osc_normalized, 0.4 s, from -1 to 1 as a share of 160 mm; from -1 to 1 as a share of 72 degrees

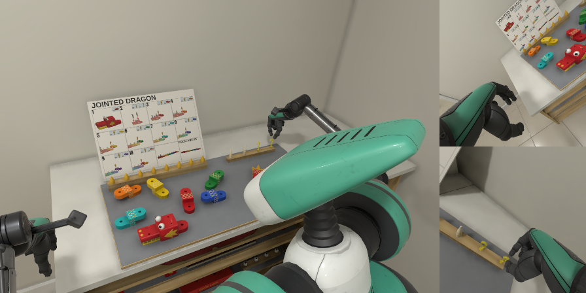R 633 -530 98, 1 -1 -100, 96 -28 2, 3, tips 16 33 123, 16 59 124, 7 44 74, -10 40 65, -21 39 59. L 522 404 172, 0 0 -100, -94 34 0, 48, tips 15 -15 125, 24 -79 126, 6 -78 125, -10 -40 66, -21 -39 60. Base. Camera -4 438 726, 60 -60 -53, -68 -73 6

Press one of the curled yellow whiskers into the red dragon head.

[0.021, -0.009, -0.060, 0.003, 0.001, 0.000, 0.94, -0.001, 0.028, 0.004, 0.003, -0.015, 0.005, 0.000, 0.000, 0.000, 0.000, 0.000, 0.000, 0.000, 0.000, 0.000, 0.000, 0.000, 0.000, 0.000, 0.000, 0.000, -0.02, 0.000, 0.000, 0.000, 0.000, 0.000, 0.000, 0.000, 0.000, 0.000, 0.000, 0.000, 0.000, 0.000, 0.000, 0.000, 0.000, 0.000, 0.000]
